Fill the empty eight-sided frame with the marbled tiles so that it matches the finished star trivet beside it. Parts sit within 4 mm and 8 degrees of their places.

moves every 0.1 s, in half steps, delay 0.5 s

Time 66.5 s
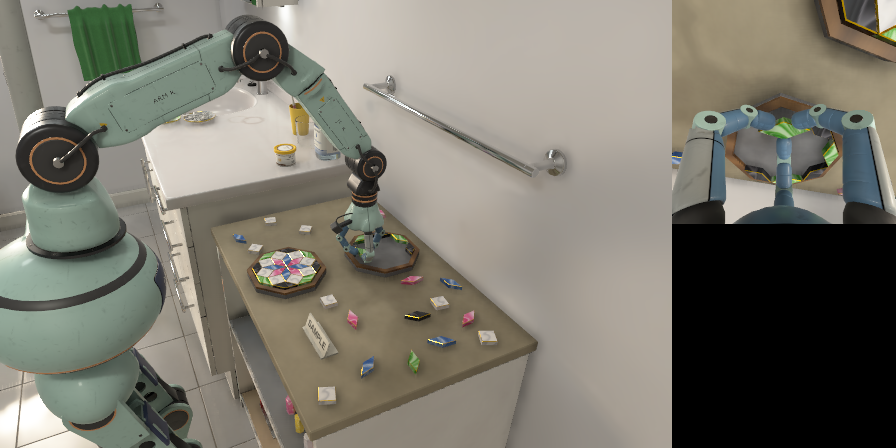C531 R513679503500600500477500597023t500481632i517508632m482509632e461551479

R499502499500492500500i494499497m508497496
R497504497500488500500
R497506497500492500500
R499508499
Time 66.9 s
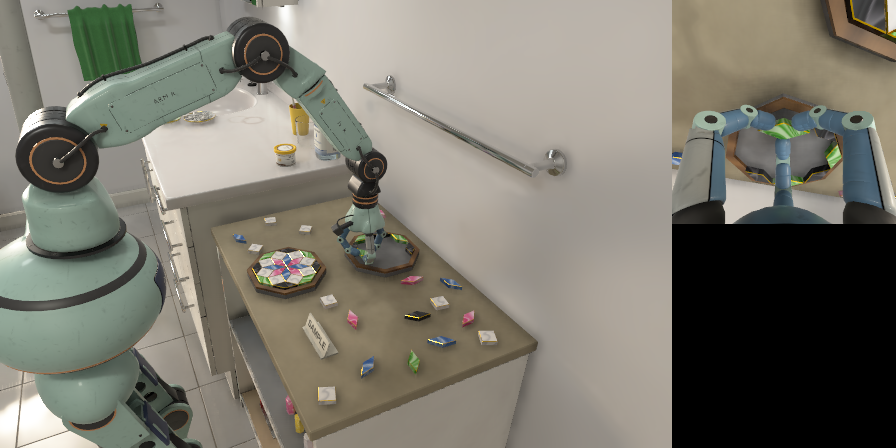C531 R513680503500600499477501597023t500481632i516509631m482509632e461552480

R500508500
R500506500
R499506499
R499506499
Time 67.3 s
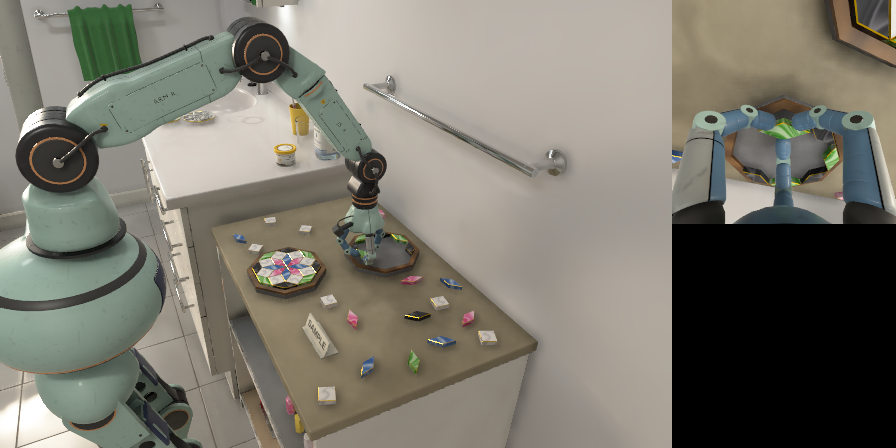C531 R513681502500600499472501596023t500481632i516509631m482509632e461552480

R499504499
R497502497
R494500497
R494500497
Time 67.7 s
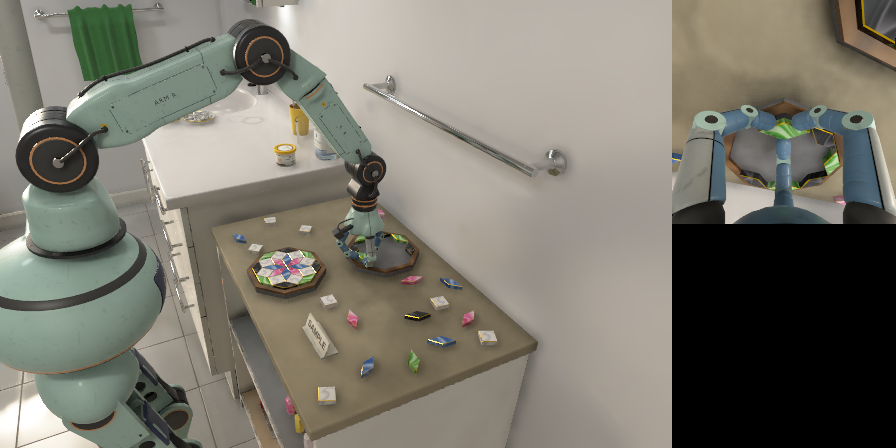C531 R513682502500600499471501596023t500481632i516509631m482509632e462553480

Ri493499497m509497496
R499502499t500502499i494499497m508497496
Rm509496496
Ri493499497
